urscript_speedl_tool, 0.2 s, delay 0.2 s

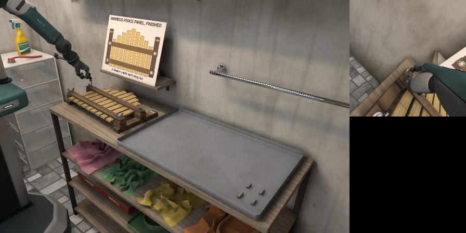R -519 545 1472, -8 99 -11, 60 14 79, 0, tips 33 78 94, 29 114 120, 5 40 64. Base. Camera 650, 0 46 89, 100 0 0

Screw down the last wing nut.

speedl(in_tool([-0.002, -0.004, -0.022, 0.00, 0.00, 0.00]), a=5)
rq_move(255)
set_thumb([0.000, 0.000, 0.000])
set_index([0.003, -0.013, 0.005])
set_middle([0.000, 0.000, 0.000])
set_base([0.000, 0.000, 0.00])
